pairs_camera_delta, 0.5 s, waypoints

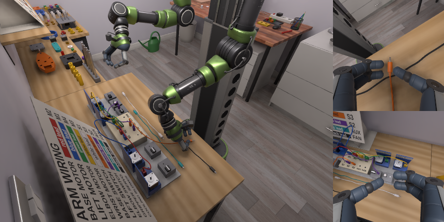R -247 -200 877, -40 89 21, -82 -45 35, 18, tips 0 -18 129, 12 17 131, -12 17 131. L 99 121 849, 57 38 73, 4 87 -49, 17, tips 0 18 130, 12 -17 130, -12 -16 130. Base. Camera 1502, 2 -72 -70

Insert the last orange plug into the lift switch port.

R: position x=+0 y=+0 z=+0 grip=+1 thumb thumb_x=+0 thumb_y=+0 thumb_z=+0 index index_x=+0 index_y=+0 index_z=+0 middle middle_x=+0 middle_y=+0 middle_z=+0 | L: position x=+5 y=+13 z=+17 rotation rx=-0.2 ry=+0.2 rz=-0.9 grip=+1 thumb thumb_x=+0 thumb_y=+0 thumb_z=+0 index index_x=+0 index_y=+0 index_z=+0 middle middle_x=+0 middle_y=+0 middle_z=-1 | base forward=+0 left=+0 turn_left=+0.0
